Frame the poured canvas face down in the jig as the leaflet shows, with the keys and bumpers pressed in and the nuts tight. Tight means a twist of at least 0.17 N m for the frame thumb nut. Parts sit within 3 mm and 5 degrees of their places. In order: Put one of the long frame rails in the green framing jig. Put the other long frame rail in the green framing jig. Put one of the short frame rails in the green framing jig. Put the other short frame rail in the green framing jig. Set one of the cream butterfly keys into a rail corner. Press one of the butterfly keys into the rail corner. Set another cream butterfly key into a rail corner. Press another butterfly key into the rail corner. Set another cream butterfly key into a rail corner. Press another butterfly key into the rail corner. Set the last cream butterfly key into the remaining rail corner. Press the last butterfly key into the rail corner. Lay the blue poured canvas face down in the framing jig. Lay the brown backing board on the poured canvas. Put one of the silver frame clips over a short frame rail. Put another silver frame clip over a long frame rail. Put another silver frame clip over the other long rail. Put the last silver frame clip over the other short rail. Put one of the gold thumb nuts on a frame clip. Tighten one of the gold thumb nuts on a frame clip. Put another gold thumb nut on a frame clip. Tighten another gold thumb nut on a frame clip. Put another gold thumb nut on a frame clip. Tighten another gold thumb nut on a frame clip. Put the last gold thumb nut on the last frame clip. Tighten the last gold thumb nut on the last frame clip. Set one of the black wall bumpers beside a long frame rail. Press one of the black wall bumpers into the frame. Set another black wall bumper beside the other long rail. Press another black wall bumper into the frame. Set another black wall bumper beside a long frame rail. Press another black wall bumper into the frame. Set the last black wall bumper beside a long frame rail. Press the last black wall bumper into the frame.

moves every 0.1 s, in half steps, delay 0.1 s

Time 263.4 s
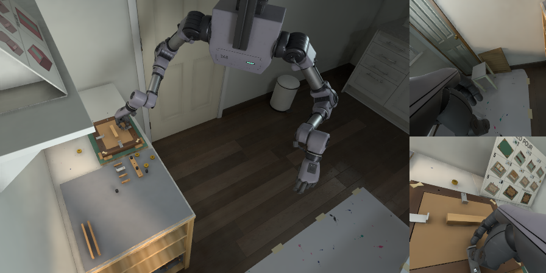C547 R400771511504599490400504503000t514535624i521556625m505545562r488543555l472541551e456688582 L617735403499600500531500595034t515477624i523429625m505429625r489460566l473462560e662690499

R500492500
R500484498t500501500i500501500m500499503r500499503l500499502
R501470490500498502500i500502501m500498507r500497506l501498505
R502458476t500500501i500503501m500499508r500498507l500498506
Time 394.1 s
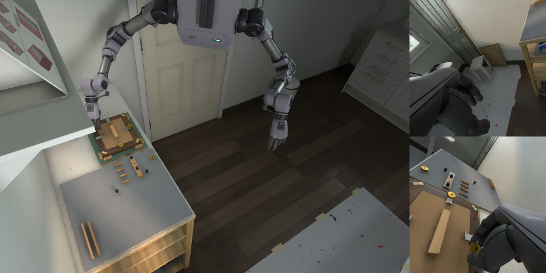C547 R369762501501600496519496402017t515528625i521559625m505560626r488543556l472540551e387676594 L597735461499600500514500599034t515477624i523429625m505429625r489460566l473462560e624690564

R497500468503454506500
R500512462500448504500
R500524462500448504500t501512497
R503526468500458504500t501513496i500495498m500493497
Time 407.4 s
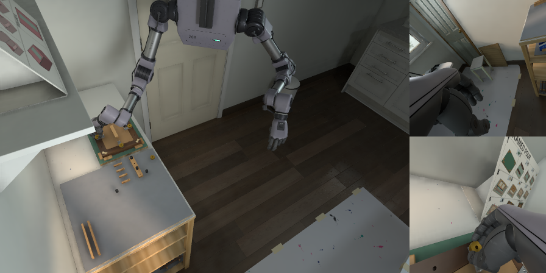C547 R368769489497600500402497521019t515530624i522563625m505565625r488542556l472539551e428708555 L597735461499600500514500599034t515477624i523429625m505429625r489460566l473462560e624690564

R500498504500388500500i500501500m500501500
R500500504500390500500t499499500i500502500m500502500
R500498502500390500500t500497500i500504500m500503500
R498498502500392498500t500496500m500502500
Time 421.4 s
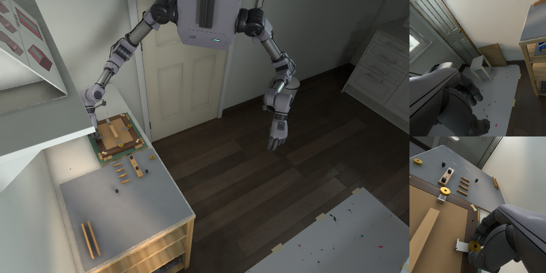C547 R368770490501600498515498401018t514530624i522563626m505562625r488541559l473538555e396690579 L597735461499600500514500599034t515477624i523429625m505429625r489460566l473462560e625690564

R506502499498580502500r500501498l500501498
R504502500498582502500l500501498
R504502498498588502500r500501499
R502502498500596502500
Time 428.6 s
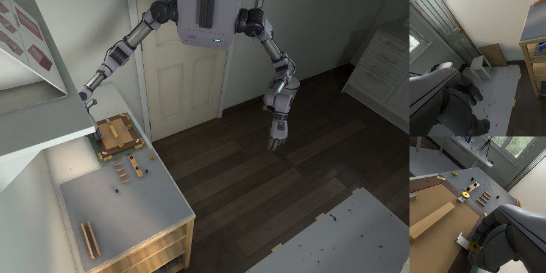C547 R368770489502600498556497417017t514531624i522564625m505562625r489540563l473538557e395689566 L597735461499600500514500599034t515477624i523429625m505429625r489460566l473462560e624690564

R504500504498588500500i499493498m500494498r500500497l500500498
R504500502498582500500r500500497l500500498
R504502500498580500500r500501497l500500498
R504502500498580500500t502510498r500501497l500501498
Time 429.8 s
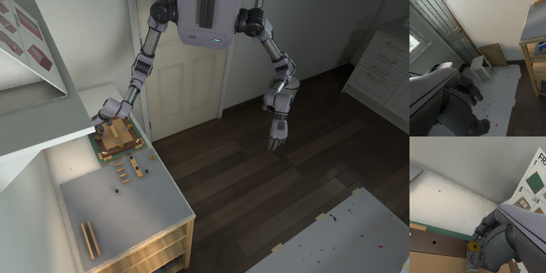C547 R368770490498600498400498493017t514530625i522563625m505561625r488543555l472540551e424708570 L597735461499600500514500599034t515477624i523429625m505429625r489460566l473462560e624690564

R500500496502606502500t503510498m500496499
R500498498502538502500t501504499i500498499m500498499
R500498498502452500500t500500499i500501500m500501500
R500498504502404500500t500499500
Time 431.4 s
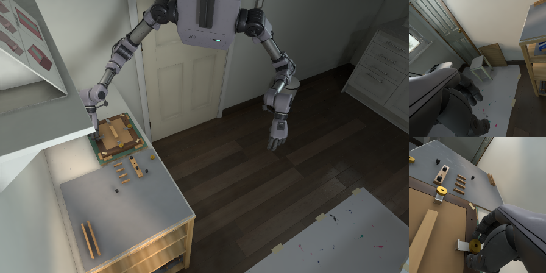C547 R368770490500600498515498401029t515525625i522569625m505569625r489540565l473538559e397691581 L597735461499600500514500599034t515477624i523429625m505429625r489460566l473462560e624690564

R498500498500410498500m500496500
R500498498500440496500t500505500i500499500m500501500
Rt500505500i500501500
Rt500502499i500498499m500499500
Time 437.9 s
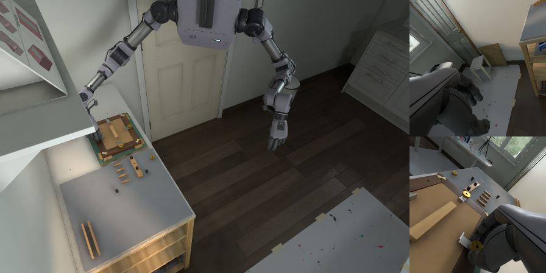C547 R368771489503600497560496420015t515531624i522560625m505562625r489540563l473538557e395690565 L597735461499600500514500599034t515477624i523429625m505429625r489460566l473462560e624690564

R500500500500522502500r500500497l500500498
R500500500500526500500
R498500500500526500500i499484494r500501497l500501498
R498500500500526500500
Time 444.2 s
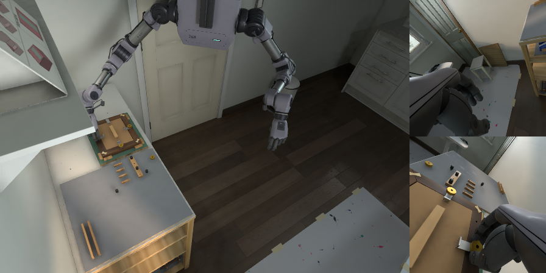C547 R368771490502600497530496405015t512532624i522561625m505562625r488541558l473538553e396690577 L597735461499600500514500599034t515477624i523429625m505429625r489460566l473462560e624690564

R498502500500524500500
R498500500500524500500t509531486r500501499l500501499
R498500500500524502500
R498500500500526502500
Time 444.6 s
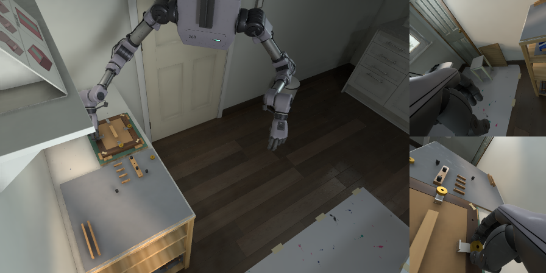C547 R369771489502600497513496401015t511532623i522560625m505562625r488542556l473539551e398692581 L597735461499600500514500599034t515477624i523429625m505429625r489460566l473462560e624690564

R498500500500526500500
R496500500500522500500t511531487i499486495m500481491l500501500
R496500500500514500500
hold
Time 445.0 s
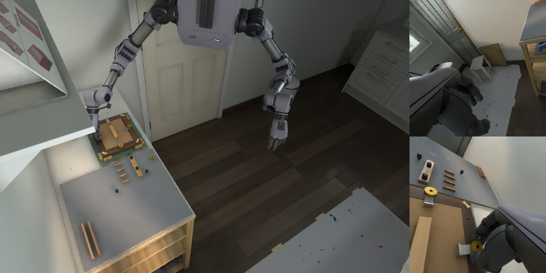C547 R369771489501600496496497400015t512532624i522560625m505562625r488542556l472540551e401694583 L597735461499600500514500599034t515477624i523429625m505429625r489460566l473462560e624690564

R498500500
hold
Rt508524491i499489496m500486494
Rt503509498i500496499m500495498
Rt500499500i500501500m500501500
hold
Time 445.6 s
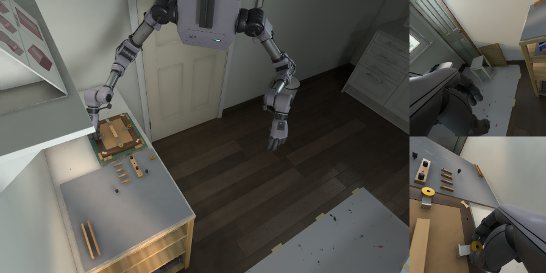C547 R369771489501600496494496400017t512530624i522561625m505563626r488542556l472541551e401694583 L597735461499600500514500599034t515477624i523429625m505429625r489460566l473462560e624690564

R498500500500502500500t501500500i500501500
Rt501500500m500501500
Rt501498500i500502500m500503500
Rt501494500i501506500m500505500r500499503l500499502
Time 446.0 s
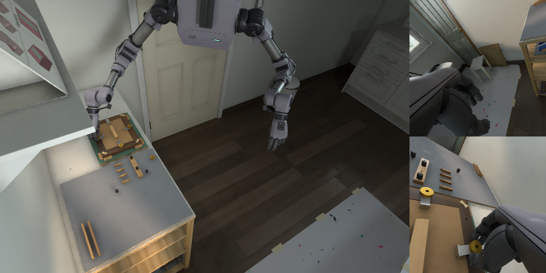C547 R368771489501600496493496400021t512529624i522564625m505564626r488542556l472541551e401694583 L597735461499600500514500599034t515477624i523429625m505429625r489460566l473462560e624690564

Rt502495500i501507500r500498506l501498505
Rt502498500i500503500r500498506l501498506
R500502502500494502500r500499506l500499505
R498502502500466502500r500500504l500499503
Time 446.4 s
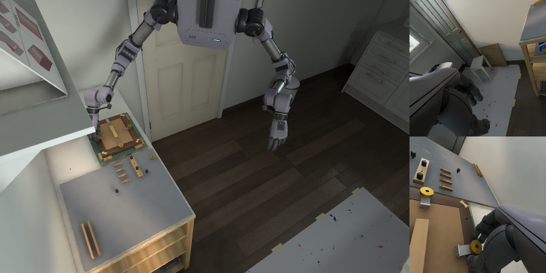C547 R368771489501600496493496400030t514524624i523570625m505569626r489540562l473538556e401694583 L597735461499600500514500599034t515477624i523429625m505429625r489460566l473462560e624690564

R496502502500438502500r500500503l500499502
R492500501500420502500
R496500500500410500500l500500501
R500498498500430498500t499499501
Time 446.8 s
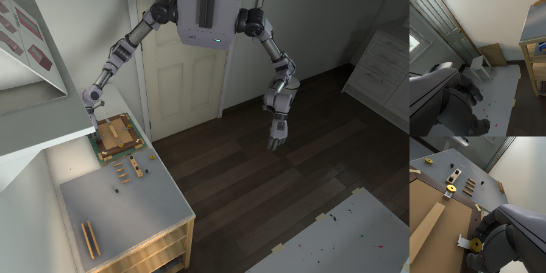C547 R367771490500600497539497408028t516526624i522569625m505569626r489540566l473537559e396691576 L597735461499600500514500599034t515477624i523429625m505429625r489460566l473462560e624690564

R504498498500466496500
R504500500500490498500
hold
hold
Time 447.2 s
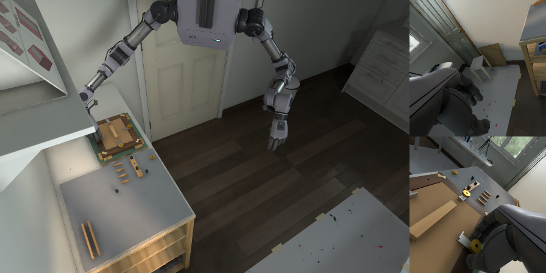C547 R368771489502600497560496420029t515525625i522569625m505569626r489540566l473537559e395690566 L597735461499600500514500599034t515477624i523429625m505429625r489460566l473462560e624690564

hold
R500502500502498498500t500502500m500499500
Rt500505500i500497500m500495500
Rt500506500i500495500m500494500
Rt500506500m500494500
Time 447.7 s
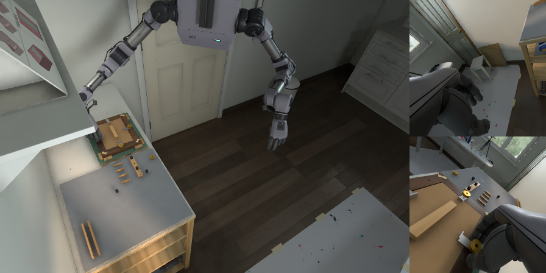C547 R368771489503600497561496421027t515526625i522568625m505567626r489540566l473537559e395690565 L597735461499600500514500599034t515477624i523429625m505429625r489460566l473462560e624690564

Rt500506500i500495500m500494500
Ri500495500m500499499
Rt501510497i500497499m500496498
Rt502523492i499491497m500490495r500500498l500500498
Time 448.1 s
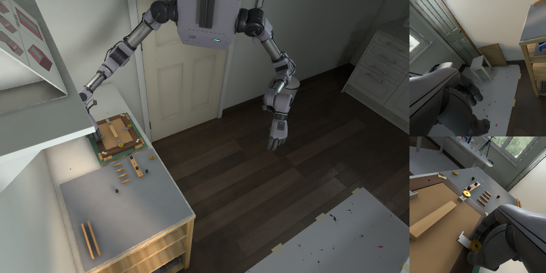C547 R368771489503600498561497421019t515529626i522564626m505563626r489540566l473537559e395690565 L597735461499600500514500599034t515477624i523429625m505429625r489460566l473462560e624690564

Rt504533485i499485494m500484492r500500497
Rt505533485i499483494m500483492r500500497l500500497
Rt505533485i499482493m500483492r500500497
R502500500500506500500r500500497l500500498
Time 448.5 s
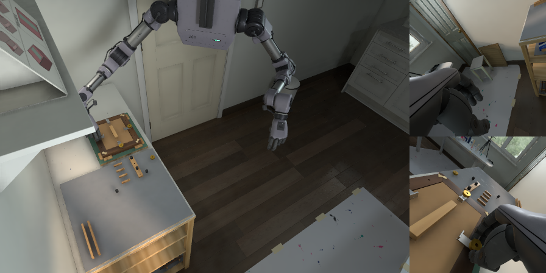C547 R368771489503600498561496421015t514533624i522564625m505561625r489540563l473538557e395690565 L597735461499600500514500599034t515477624i523429625m505429625r489460566l473462560e624690564

R502500500500518500500r500500497l500500498
R502500500500524500500t506533485r500501497l500500498
R500500500500526500500
R500500500500526500500t508533485i499484494r500501498l500501498
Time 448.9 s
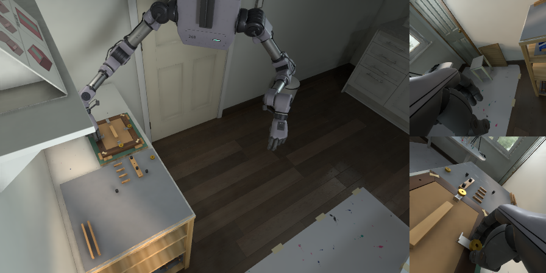C547 R368771489502600498550497414015t512532624i522563625m505562625r488541559l473537554e395690569 L597735461499600500514500599034t515477624i523429625m505429625r489460566l473462560e624690564

R500500500500526500500
R500500500498526500500t510533485r500501498l500501498
R500498500498526500500
R500498500500528500500t513534485m500482492r500501499l500501499
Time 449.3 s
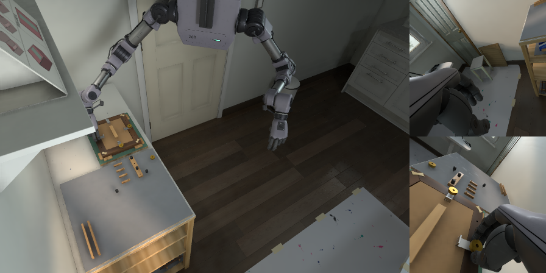C547 R368771489502600497533496406015t509532624i522562625m505562625r488542556l473539552e396690575 L597735461499600500514500599034t515477624i523429625m505429625r489460566l473462560e624690564

R500500500500528500500
R500500498500526502500
R498500498500526502500
R500500500500528500500t515534484m500482491l500501499
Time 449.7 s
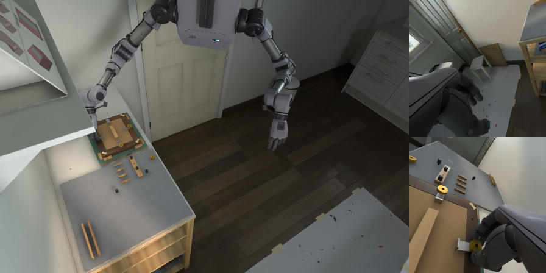C547 R368771489501600497515497401014t509533624i522562625m505561625r488543556l472539551e397692580 L597735461499600500514500599034t515477624i523429625m505429625r489460566l473462560e624690564

R500500500500528500500
R500500500500528500500t515534484i499483494m500485492
R500500500500528500500
R500500498500520500500
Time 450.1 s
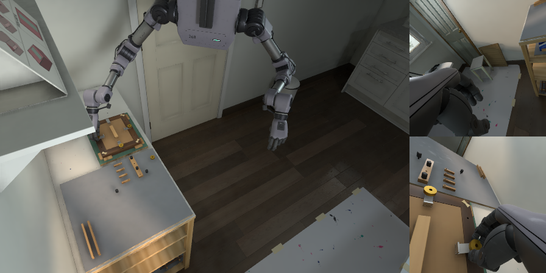C547 R368771489501600497495497400015t515532624i522563625m505561625r488543556l472540550e401694583 L597735461499600500514500599034t515477624i523429625m505429625r489460566l473462560e624690564

hold
hold
hold
R502500500498504500500
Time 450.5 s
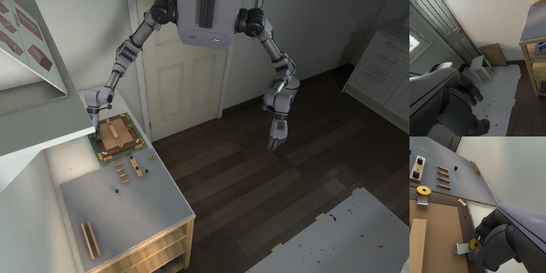C547 R368771489500600497489497401014t515533624i522564625m505560625r488543556l472540550e402695583 L597735461499600500514500599034t515477624i523429625m505429625r489460566l473462560e624690564

R504500498498512500500
R508500495500522500500
R508500495500526500500
R506500495498524500500
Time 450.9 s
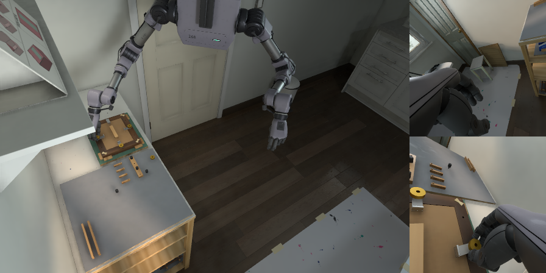C547 R368771489499600497479496402014t514532624i522563625m505560625r488543556l472540550e404696584 L597735461499600500514500599034t515477624i523429625m505429625r489460566l473462560e624690564

R506500495498516500500
hold
hold
Rt509526490i499487496m500488495
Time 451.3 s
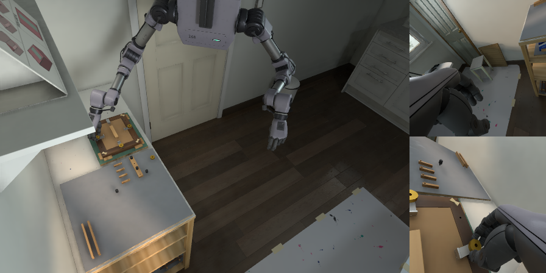C547 R368771489499600496470496405014t513532624i522563625m505560625r488543556l472540550e407698585 L597735461499600500514500599034t515477624i523429625m505429625r489460566l473462560e624690564

Rt503509498i500496499m500496499
R506500497t501500500i500501500m500501500
Rt501500500
Rt502500500i500501500
Ri500501500m500500499
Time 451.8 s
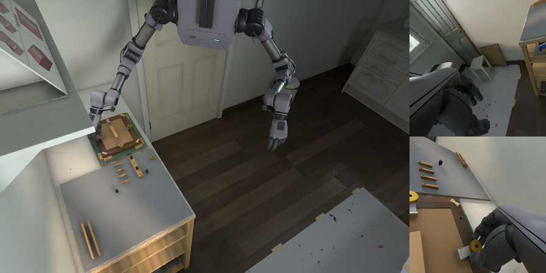C547 R369771489499600496470495405019t512529625i522564625m505563625r488543556l472540550e407698585 L597735461499600500514500599034t515477624i523429625m505429625r489460566l473462560e624690564

Rt502498499i500503500m500502499
Rt502494499i501507500m500507500r500499503l500499502
Rt503493499m500508500r500498506l501498505
R500500500502500500500t502496500i500503500m500505500r500498506l501498506
Rm500501500r500499506l500499505
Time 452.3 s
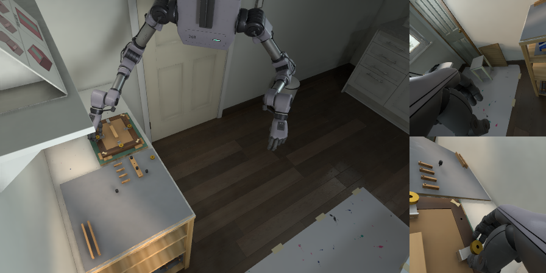C547 R369771489499600496470495405030t514524624i523570625m505569625r488541559l473539553e407698585 L597735461499600500514500599034t515477624i523429625m505429625r489460566l473462560e624690564

Rt500501500i500499500l500499504
R500498500t500501500r500500503
R498492500
R500484500
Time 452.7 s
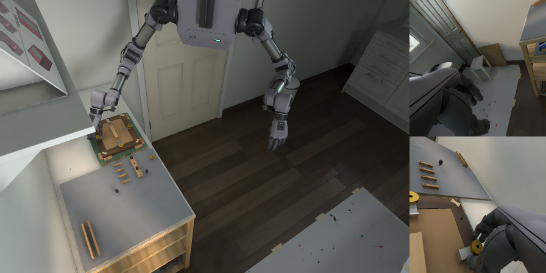C547 R369771489499600496470496405032t515523624i523570625m505570625r489540565l473537559e407698585 L597735461499600500514500599034t515477624i523429625m505429625r489460566l473462560e624690564

R510472497500494500500
R523460494500488500500t500498500i500502500m500502500
R549460485500476500500
R570468475500462498500
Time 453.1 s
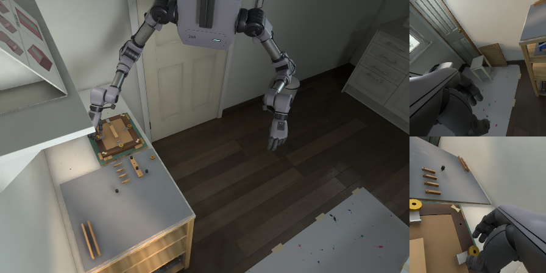C547 R371765488499600496474496404032t515523624i523570625m505570625r489540566l473537559e405696587 L597735461499600500514500599034t515477624i523429625m505429625r489460566l473462560e624690564

R588482471500454498500
R594494471500450500500
R598502470500448498500
R599502468500448498500
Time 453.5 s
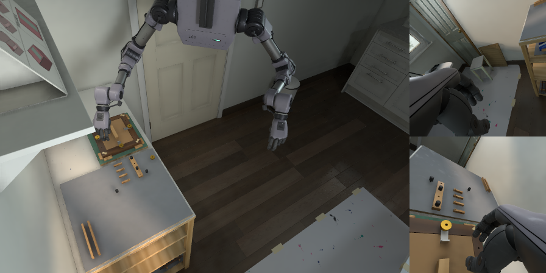C547 R386760483500600496501496400035t515522624i523572625m505572625r489540566l473537559e408698585 L597735461499600500514500599034t515477624i523429625m505429625r489460566l473462560e624690564

R599500466502448498500
R601500466502448498500
R599500468500450498500
R599500470500448500500
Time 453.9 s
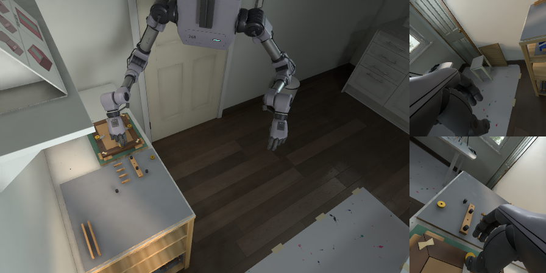C547 R410761476502600497543497410035t515521624i523572625m505572625r489540566l473537559e418705576 L597735461499600500514500599034t515477624i523429625m505429625r489460566l473462560e624690564

R597502466500448500500
R595506464502450498500
R587520467502454498500
R574534473500460500500
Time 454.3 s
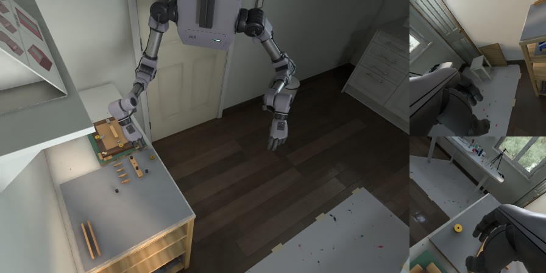C547 R431762469503600498573496432035t515521624i523572625m505572625r489540566l473537559e432710561 L597735461499600500514500599034t515477624i523429625m505429625r489460566l473462560e624690564

R556536480500468500500
R537528488500480500500
R518514494
R504504498500498500500
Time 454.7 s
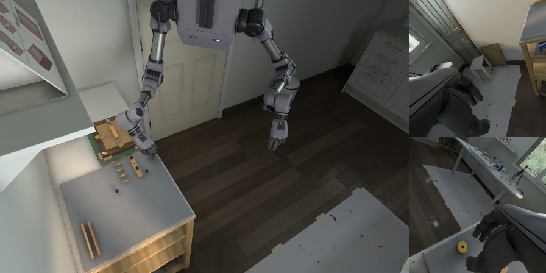C547 R444768465503600499587496451035t515521624i523572625m505572625r489540566l473537559e442710550 L597735461499600500514500599034t515477624i523429625m505429625r489460566l473462560e624690564

hold
R498500500
R500502502
R504508504
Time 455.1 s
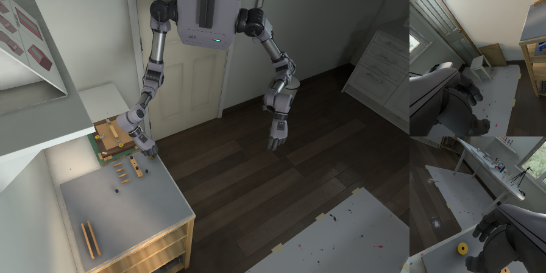C547 R444769464503600499588496452035t515521624i523572625m505572625r489540566l473537559e443710550 L597735461499600500514500599034t515477624i523429625m505429625r489460566l473462560e624690564

R507516505
R509528507500498500500
R509536509
R507536505
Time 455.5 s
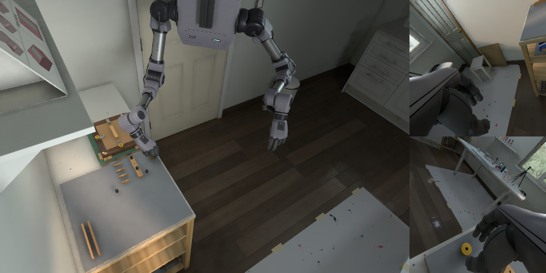C547 R445772465503600499588496453035t515521624i523572625m505572625r489540566l473537559e444710550 L597735461499600500514500599034t515477624i523429625m505429625r489460566l473462560e624690564

R504532504
R502518500
R500510500
hold
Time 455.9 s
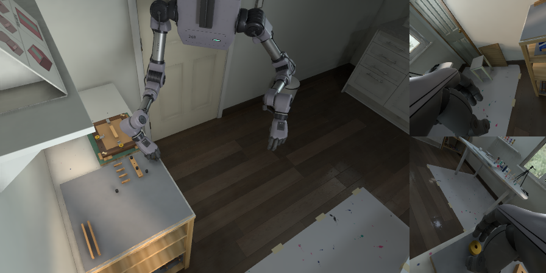C547 R447779466503600499588496453035t515521624i523572625m505572625r489540566l473537559e445710549 L597735461499600500514500599034t515477624i523429625m505429625r489460566l473462560e624690564

hold
Rt500501500i500498500m500499500
Rt500504500i500495500m500495500
hold
Ri500495500m500495500
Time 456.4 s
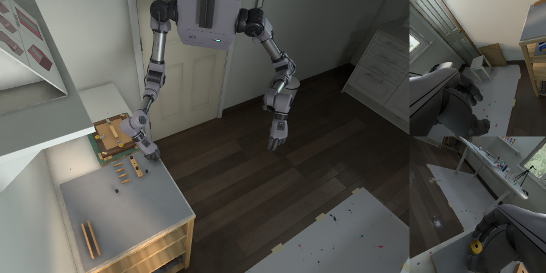C547 R446779466503600499588497453033t516522624i523570625m505570625r489540566l473537559e445710549 L597735461499600500514500599034t515477624i523429625m505429625r489460566l473462560e624690564

Rt500503500i500495500m500495500
Rt500503500i500495500m500495500
Rt500504500i500495500m500495500
Ri500495500m500495500
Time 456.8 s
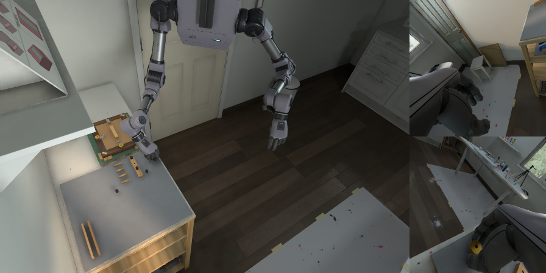C547 R446779466503600499588497453024t515525624i522563625m505564625r489540566l473537559e445710549 L597735461499600500514500599034t515477624i523429625m505429625r489460566l473462560e624690564

Rt500504500i500495500m500495500
R502502500t500501500i500499500m500499500
Rt500506499i500498499m500499499r500500499
Rt500511497i500496498m500497498r500500497l500500498
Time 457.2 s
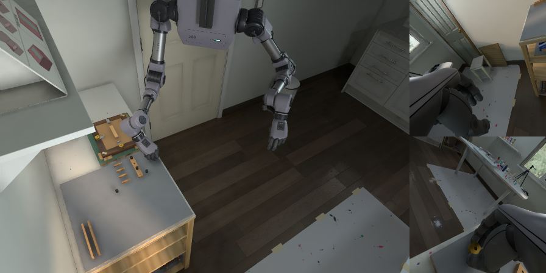C547 R446779466503600499588497453019t515526625i522560626m505560626r489540566l473537559e445710549 L597735461499600500514500599034t515477624i523429625m505429625r489460566l473462560e624690564

Rt501513497i500495498m500496498
Rr500500497l500500497
Ri500494499m500494498r500500497
R502498500l500500498
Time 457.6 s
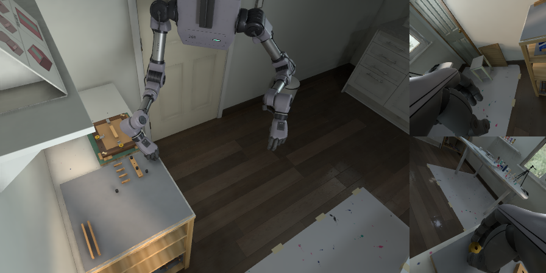C547 R446779466503600499588497453017t515528624i522559625m505560625r489540562l473537556e445710549 L597735461499600500514500599034t515477624i523429625m505429625r489460566l473462560e624690564

R502492500t501512497r500500497l500500498
R500474500
R498458498t501510498i500495498m500495498r500501497l500501498
R500444498t501508498i500496498m500496498l500501498
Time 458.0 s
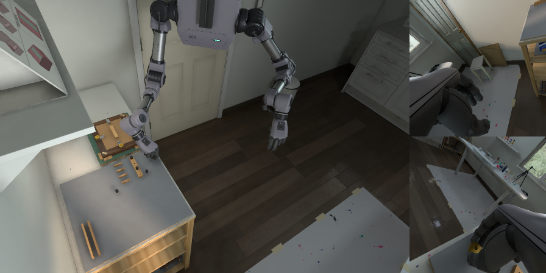C547 R447775466503600499588497453017t515528624i521559626m505560625r489540559l473537554e445710550 L597735461499600500514500599034t515477624i523429625m505429625r489460566l473462560e624690564

R502440498
R500452500t501509498r500501499l500501499
R498466502t501510498i500495499m500495498l500501499
R500484502t501509498i500496499m500496498r500501499
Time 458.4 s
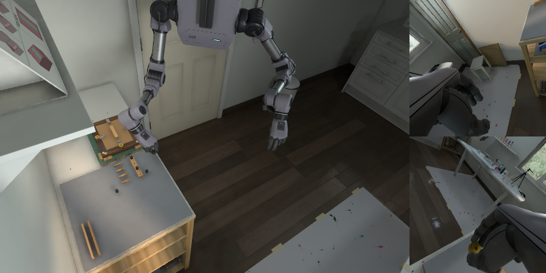C547 R446764466503600498588497453017t515527624i522559625m505560625r488542557l473539552e444711552 L597735461499600500514500599034t515477624i523429625m505429625r489460566l473462560e624690564

Rl500501499
hold
Rm500496499
B500500499
